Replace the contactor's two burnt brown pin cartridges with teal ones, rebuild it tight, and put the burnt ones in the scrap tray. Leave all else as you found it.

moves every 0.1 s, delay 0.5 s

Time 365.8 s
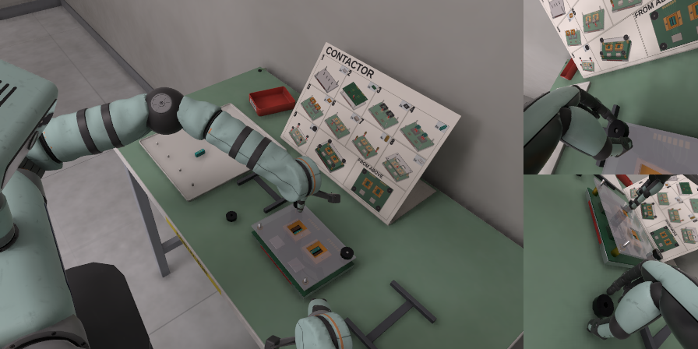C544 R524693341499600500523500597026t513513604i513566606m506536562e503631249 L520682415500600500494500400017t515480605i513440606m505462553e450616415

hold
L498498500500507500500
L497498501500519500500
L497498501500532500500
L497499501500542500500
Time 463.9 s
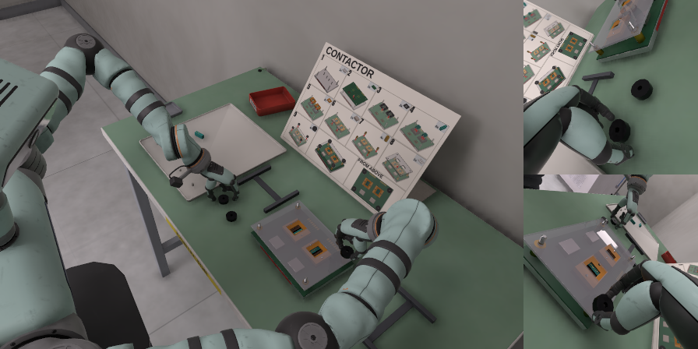C544 R544681380499600500434499575012t513523604i512556605m506538553e512638311 L474693428500600501400500497026t513487605i512434606m505463562e396612464

Rt500498500i500501500
R498498499t500497500i500502500
Rt500494500i500505500m500500501
Rt499494501i500506500m500499504
Ri500504500m500498506
Rt500497500m500499506
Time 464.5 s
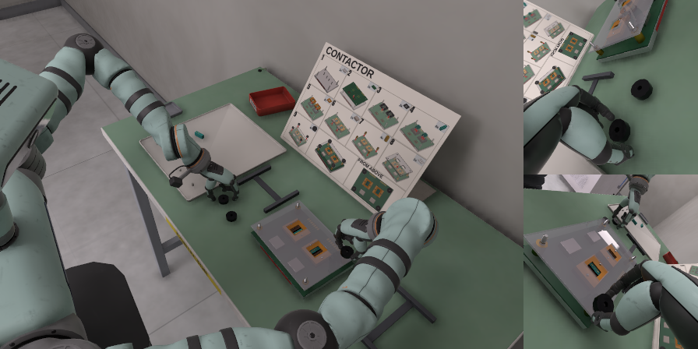C544 R544682380500600500434500575014t513521604i512559606m506538553e512637311 L474693428500600501400500497026t513487605i512434606m505463562e396612464

Rm499500505
hold
R499498499500501500500m500500502
R499499499500510500500
R499499499500521500500m500500501
R499498498500531500500
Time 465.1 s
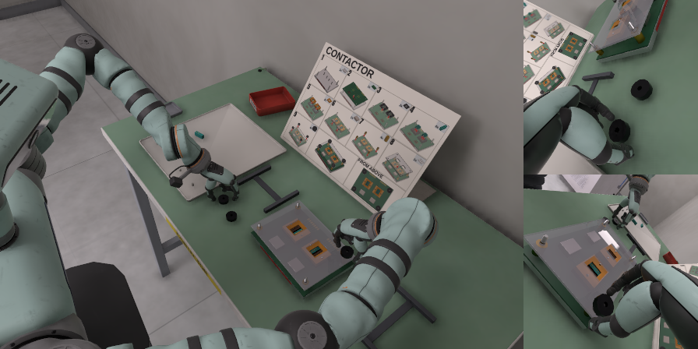C544 R544682380500600500434500575023t513515605i512565606m506536559e512637311 L474693428500600501400500497026t513487605i512434606m505463562e396612464

R499498498500539500500
R498499498500542500500
R498498499501542500500
R498498500501542500500
R498499500500542500500
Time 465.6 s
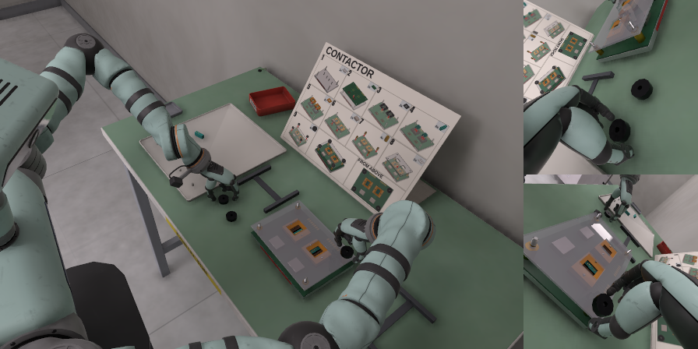C544 R544682380500600499452501588024t513514604i512565606m505536562e514638300 L474693428500600501400500497026t513487605i512434606m505463562e396612464

R498499500500543500500
R499498500500543500500
R499497500500543499500
R499498500500542499500
R499498500500542499500
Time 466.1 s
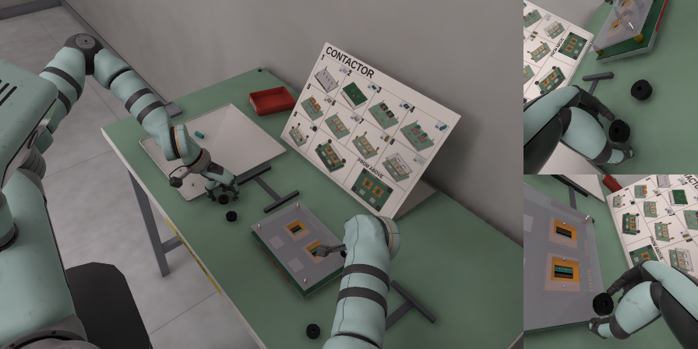C544 R544682379499600499521501598024t513514604i512565606m505537562e515632288 L474693428500600501400500497026t513487605i512434606m505463562e396612464

R499498499499543500500
R499499499499543500500
R499499499499541499500e492491540
R499498499499533499500
R499497499499523500500
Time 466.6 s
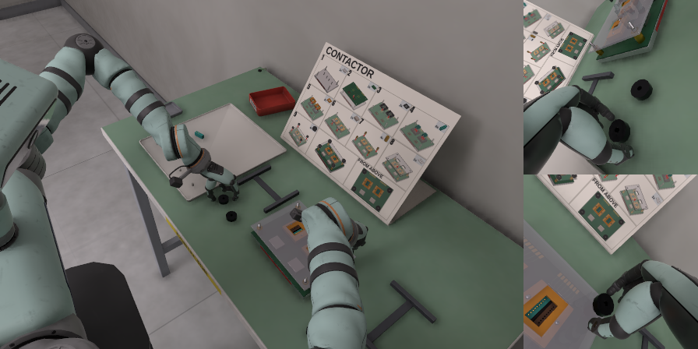C544 R544682379498600500590501545024t513514604i512565606m505537562e515624297 L474693428500600501400500497026t513487605i512434606m505463562e396612464

R499498499499512501500
R499498499499504500500
hold
hold
Rt500502500i501496500
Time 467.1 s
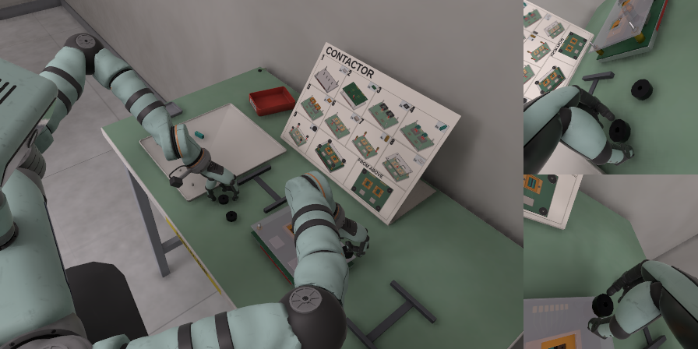C544 R544682379500600501598501479024t513514604i512565606m505537562e512620311 L474693428500600501400500497026t513487605i512434606m505463562e396612463

Rt500505500i501494500
Ri500494500
Rt500504500i500494500
Rt500504500i500494500
Ri500499499
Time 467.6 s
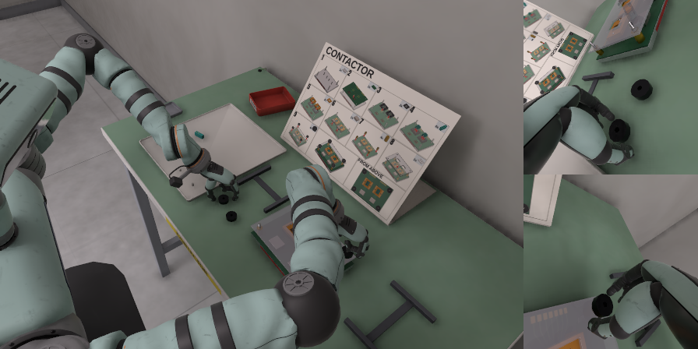C544 R543681379500600500595500468024t513514604i512565606m505537562e511619314 L474693428500600501400500497026t513487605i512434606m505463562e396612464

Rt500504500
Rt500502500i500494499
Rt500506499i501488498m500500498
Rt501510497i502484496m500500497
R499498499500498500500t501511497
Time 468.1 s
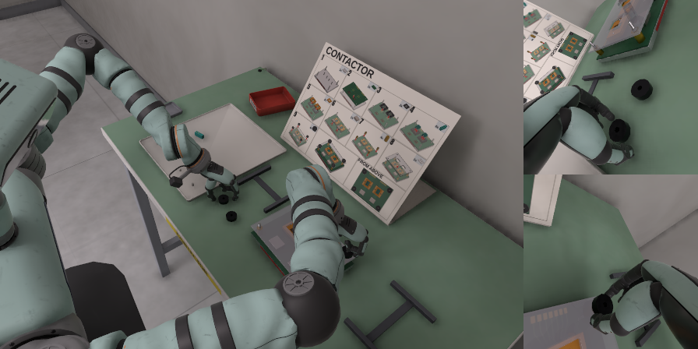C544 R544682379500600500595500469015t513520604i513558606m505537562e511619314 L474693428500600501400500497026t513487605i512434606m505463562e396612464

R499498499500490500500t501512497i502485496m500500497
R499498499500480500500
R499498499501469500500m500500497
R498499499501461501500
R498499499501458501500
R499499499501458500500m500500498
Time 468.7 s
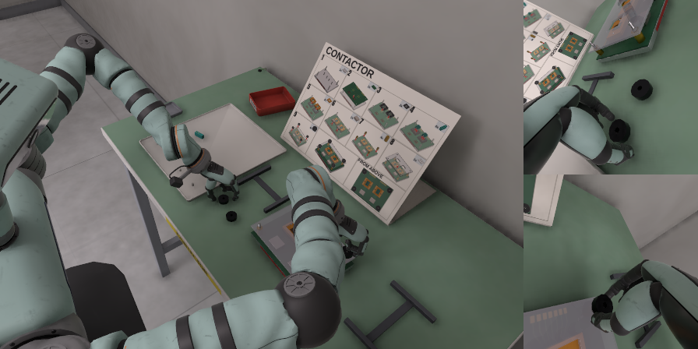C544 R544682379499600500596501472012t513521604i513556605m505537559e511619314 L474693428500600501400500497026t513487605i512434606m505463562e396612464

R498498499501458500500
R498498499500457500500
R498499499500457501500t499511497m500501498
R498499498501457501500
R499499498501457501500
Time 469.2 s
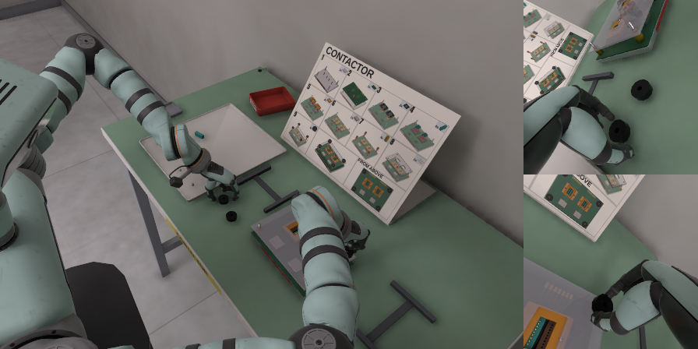C544 R544682379499600500593501537012t514522604i513556606m505537556e515623299 L474693428500600501400500497026t513487605i512434606m505463562e396612464

R499499499501458501500
R498499499501458501500
R499499499501457501500
R499499499500457500500
R498499499500459500500
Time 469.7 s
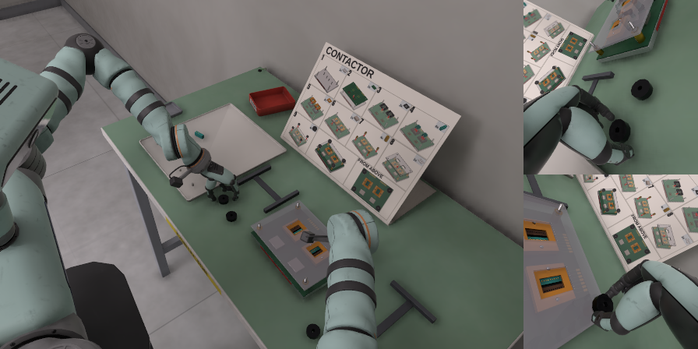C544 R544681379500600499536501593012t513523604i513557606m505538553e515629288 L474693428500600501400500497026t513487605i512434606m505463562e396612464

R498499499500468500500
R499498499500477500500
R499498498500488499500
hold
hold
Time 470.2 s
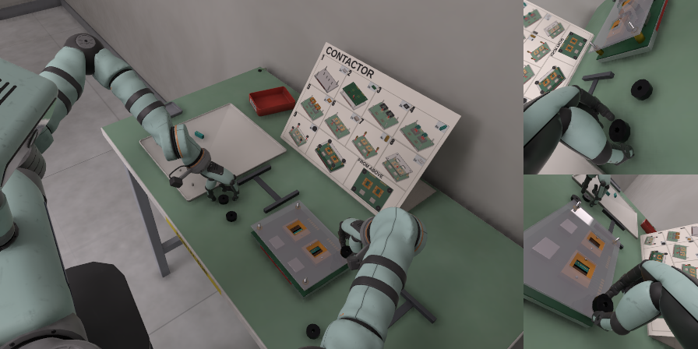C544 R544681380499600500451500587012t513522604i513556606m505538553e514638303 L474693428500600501400500497026t513487605i512434606m505463562e396612464

Rt500508498i502489497
Rt500503499i501496499
Rt500499500i500501500
Rt500499500i500501500
Rt500498500i500501500
Rt500497500i500502500
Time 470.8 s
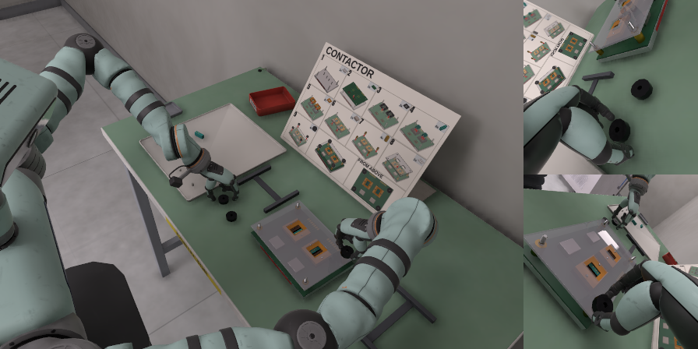C544 R544681380499600500433500575012t513522604i513556606m505538553e512638311 L474693428500600501400500497026t513487605i512434606m505463562e396612464

Rt500494500i500506499m500500501
Rt500494500i500507499m500499505
Rm500500505
Ri500502500m500500505
R498499499500501500500m500500505
R498499499500510500500i500499500
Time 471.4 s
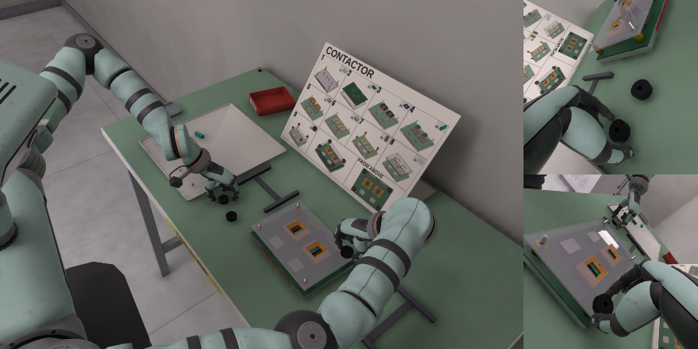C544 R544681380500600500434500575017t513519604i513559606m505538553e512638311 L474693428500600501400500497026t513487605i512434606m505463562e396612464

R498498499500521500500
R498498498500531500500
R499499498500538500500
R499499499500542500500
R499498499500543500500
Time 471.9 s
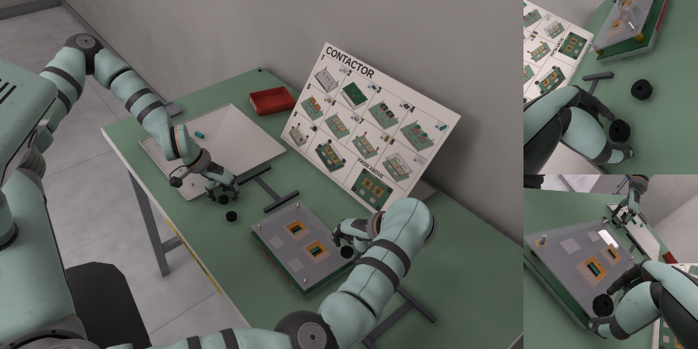C544 R544682380500600500436500577024t513514604i513565605m505537561e512638311 L474693428500600501400500497026t513487605i512434606m505463562e396612464

R499498499501543500500
R498498500501542500500
R498498500501542500500
R499498500500543500500
R499498500500542500500e500486518
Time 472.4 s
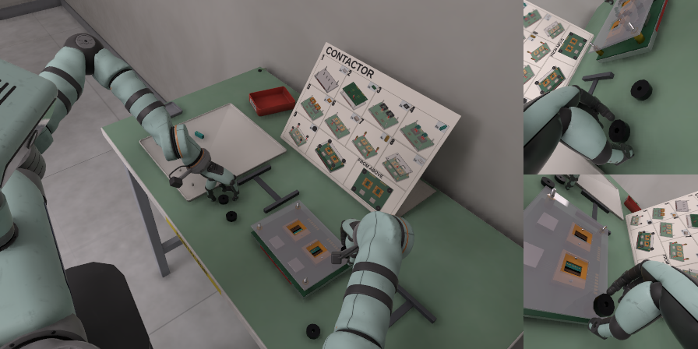C544 R544682379499600498497502600024t513514604i513565605m505537562e515637293 L474693428500600501400500497026t513487605i512434606m505463562e396612464

R499498500500542499500
R499498499499543499500
R500499499499543500500
R500498500499543500500
R499498500499542500500
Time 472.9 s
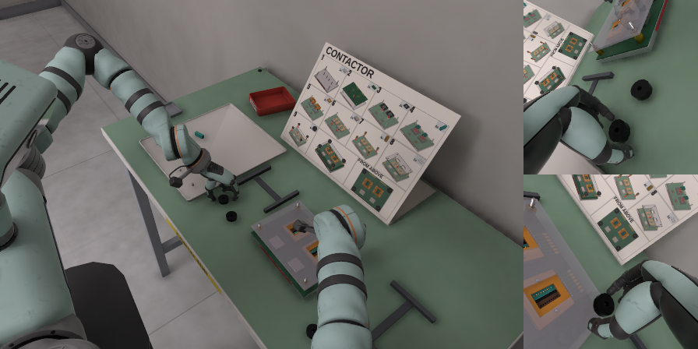C544 R544682379498600500576501565024t513514604i513565605m505537562e515626291 L474693428500600501400500497026t513487605i512434606m505463562e396612463

R498498499499533499500
R498498499499522499500
R499498499499512500500
hold
hold
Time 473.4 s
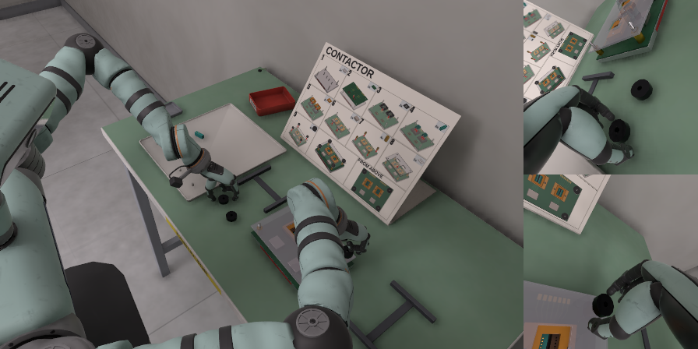C544 R544682379499600501600501497024t513514604i513565605m505537562e514622304 L474693428500600501400500497026t513487605i512434606m505463562e396612463

Rt500502500i500498500
Rt500504500i500496500
Ri500496500
Rt500504500i500496500
Ri500496500
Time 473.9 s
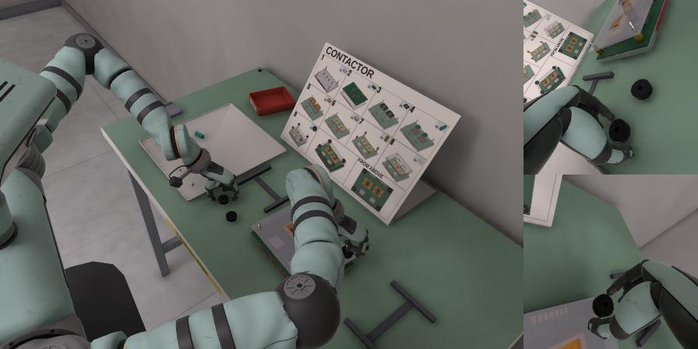C544 R543681379500600501595501469024t513514604i513565605m505537562e511620314 L474693428500600501400500497026t513487605i512434606m505463562e396612463

Rt500503500i500496500
Rt500503500i500496500
Rt499503500i500501500
R499498499500498500500t499500500
R499498499500490500500t500503500i501494499
R499499498500480500500t500508498i501489497m500500498
R499499498500469500500t501513497i502485496m500500497
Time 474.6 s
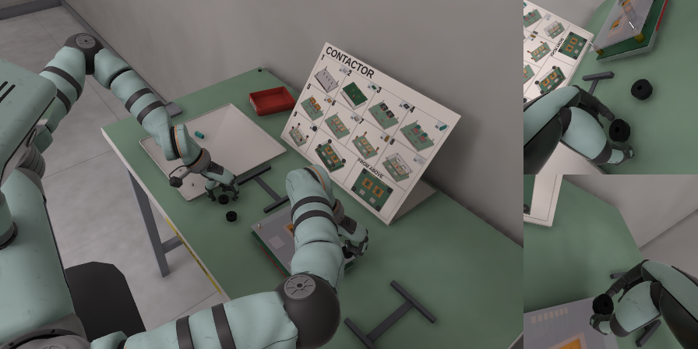C544 R544682379499600500595501469016t513519604i513559605m505537562e511620314 L474693428500600501400500497026t513487605i512434606m505463562e396612463

R499498499500461500500i501487497e507507468
R499498499501458501500m500500497e505508466
R499498499501458501500e504510467
R499498499501458500500m500500497e502510472
R499498499501457500500t499510497i502487496
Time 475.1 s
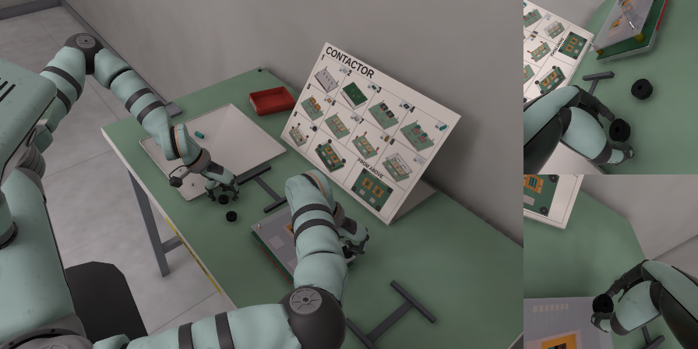C544 R544682379499600500600501490012t513522604i513557605m505537561e512621310 L474693428500600501400500497026t513487605i512434606m505463562e396612463

R499498499501457501500
R499498499501457501500m500500498
R499498499501457501500
R499498499501457500500
R499498499501458500500t498510497m500501498
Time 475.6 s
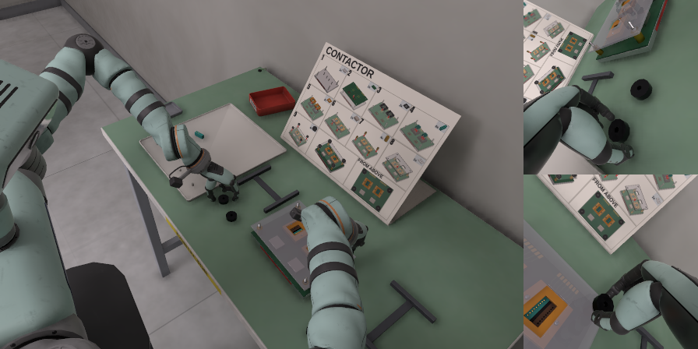C544 R544681379499600499576501564011t514523604i512557605m505537557e515625293 L474693428500600501400500497026t513487605i512434606m505463562e396613464

R499498499500458501500
R499498499500457501500
R499498499501459501500
R499498499500467500500
R498498499500477499500
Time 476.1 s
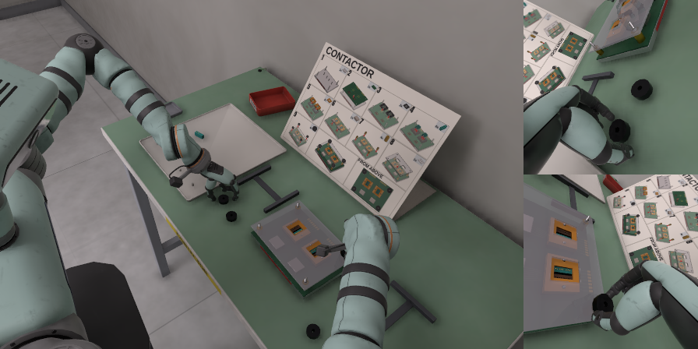C544 R544681379500600499505501600011t514523604i512557605m505537554e515633289 L474693428500600501400500497026t513487605i512434606m505463562e396612464

R498498499500488500500
R498498499499497500500t499508498i502489497
Rt499504500i502493499
Rt498502500i501495499m500500501
hold
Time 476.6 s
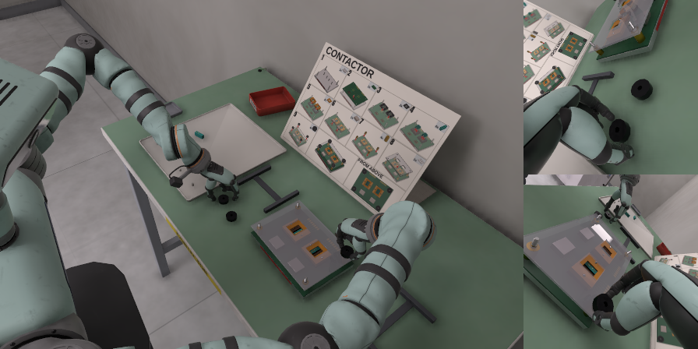C544 R544681380499600500438500579012t513523604i512557605m505538553e513638307 L474693428500600501400500497026t513487605i512434606m505463562e396612464

Rt499504499
R499498498m500499501
hold
R499497498
R499496498
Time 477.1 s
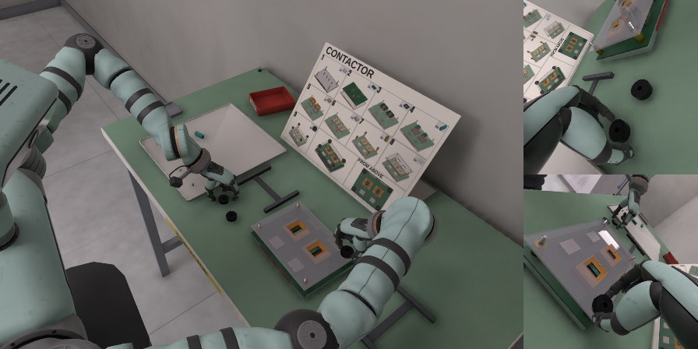C544 R544681380499600499434500575013t512521604i513557605m505538553e512638311 L474693428500600501400500497026t513487605i512434606m505463562e396612464

R499495499i501493499
R499494499t500505499i501492498
R498499498t501507498i502490497m500501499
hold
Rt501508498i501490497
Ri501490498m500500499
hold
Rt502508499
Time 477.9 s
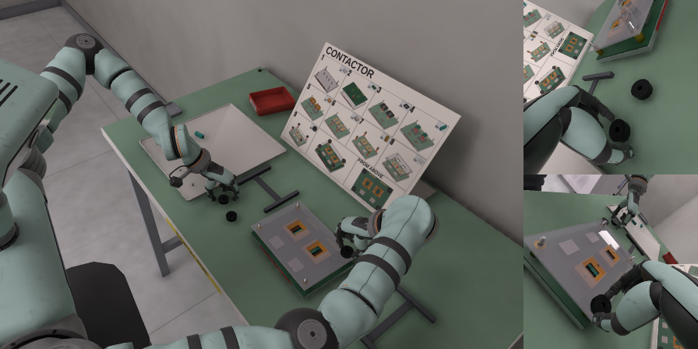C544 R544680380499600499434500575012t512522604i513557605m506537554e512637311 L474693428500600501400500497026t513487605i512434606m505463562e396612464

Rt501504500i501495499
Rt500499500i500500499
R499500498i500501500
Rt500498500i500501500
Rt500498500i500502500
Rt500497500i500502500
Rt501495500i500505500m500499504
Rt501495500m500500505
Rm500500505
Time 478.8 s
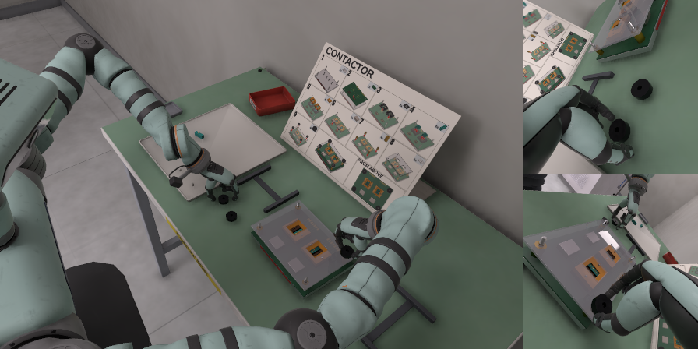C544 R544681380499600499434500575014t511521604i513558605m506538553e512637311 L474693428500600501400500497026t513487605i512434606m505463562e396612464

Rt501497500m500500505
R498498499500505500500i500501500m500500504
R498498499500515500500m500499504
R499499498500526500500
R499499498500535500500
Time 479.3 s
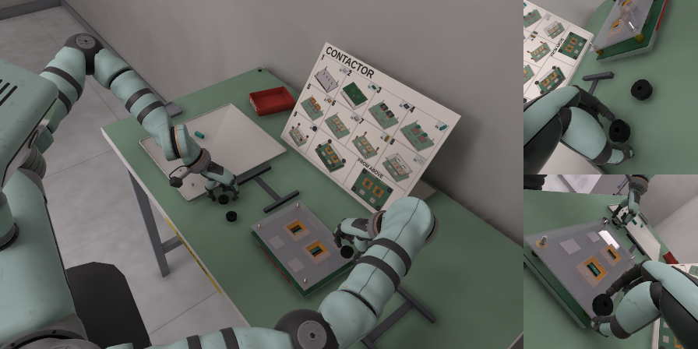C544 R544681380499600499434500575022t512516604i513563605m506537557e512637311 L474693428500600501400500497026t513487605i512434606m505463562e396612464

R499498498500541500500
R499498499501542499500
R499499500501542499500
R499498500501543500500e501478488
R499498500501543500500
